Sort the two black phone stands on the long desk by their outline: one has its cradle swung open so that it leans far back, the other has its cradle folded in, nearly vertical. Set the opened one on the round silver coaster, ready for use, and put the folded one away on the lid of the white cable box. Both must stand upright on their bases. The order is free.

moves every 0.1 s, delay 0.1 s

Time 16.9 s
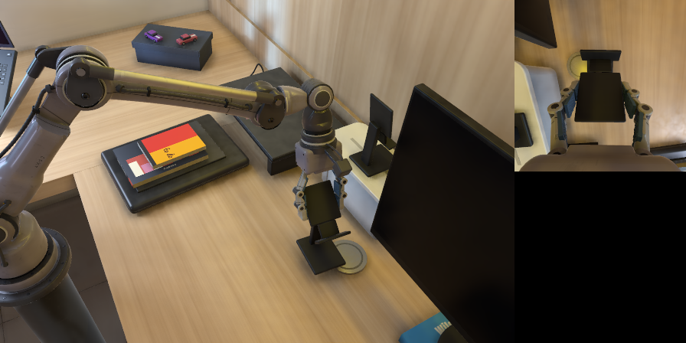C544 R535667399511595471408499461069

R521508507500496499500
R512505502
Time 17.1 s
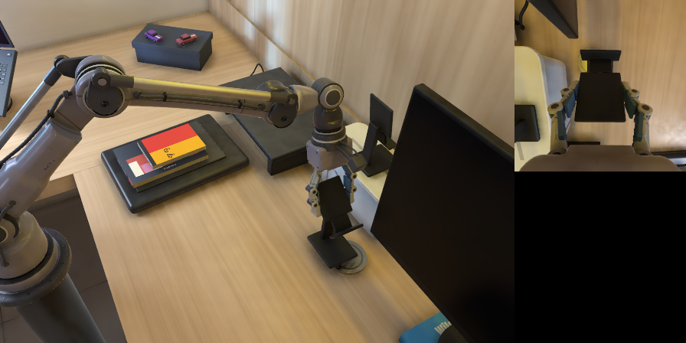C544 R542669403513595473411500455069

R504502500
R501500500
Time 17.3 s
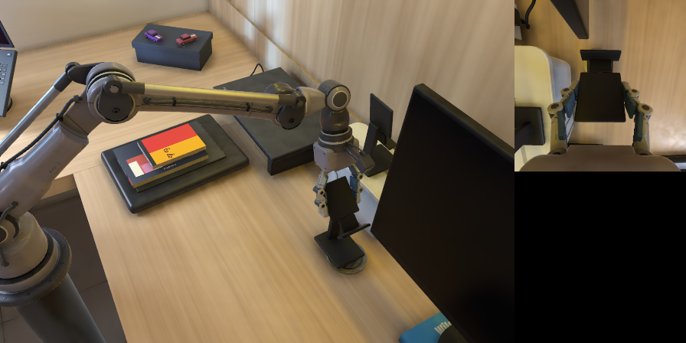C544 R545670404514595473411500454069

hold
hold
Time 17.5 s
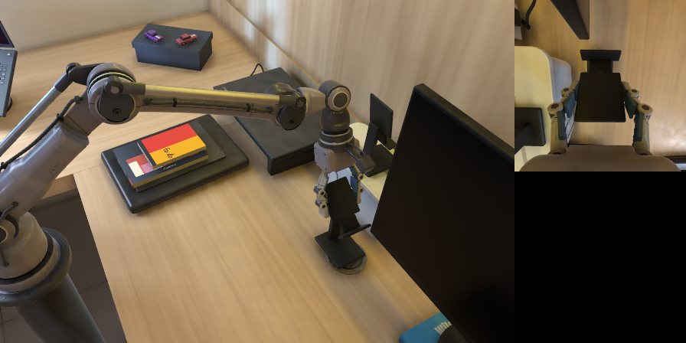C544 R545670404514595473411500454069

R501500499
R502500498
R503500497
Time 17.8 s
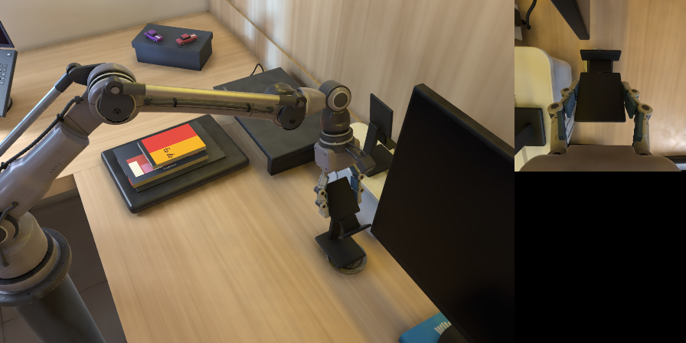C544 R545670403514595473411500454069

R503501496
R503501496
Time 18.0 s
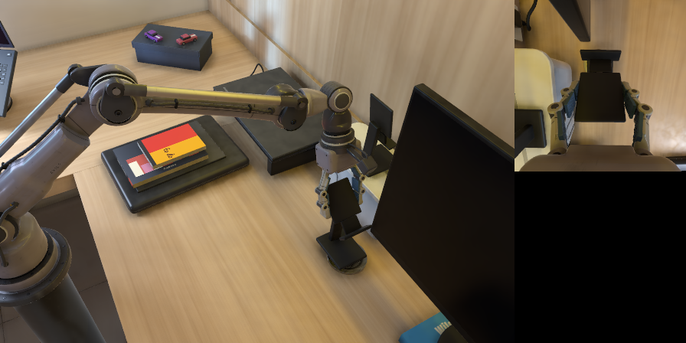C544 R546671403514595473411500454069

R503501497
R503501497
